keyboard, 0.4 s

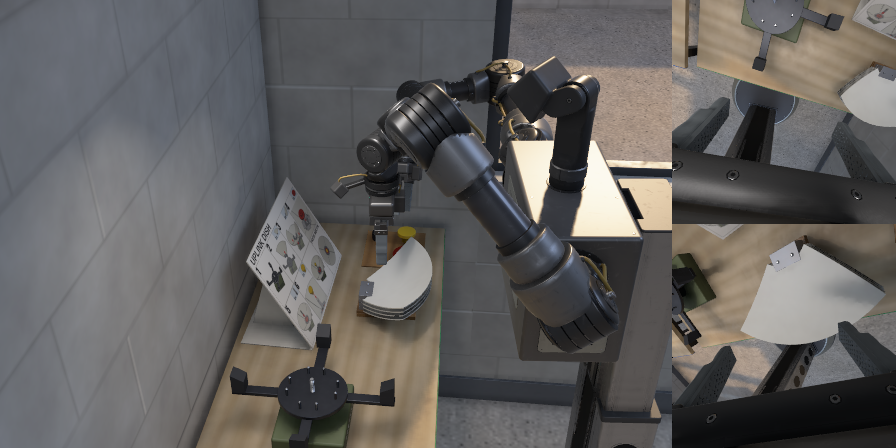R 132 1066 1730, -10 90 -42, 30 43 85, 110. L 62 882 1308, 0 100 0, 6 0 100, 110. Base. Camera 1351, -2 54 84, 100 3 0

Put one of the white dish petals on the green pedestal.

R> a31 f22 s56 i1 q10
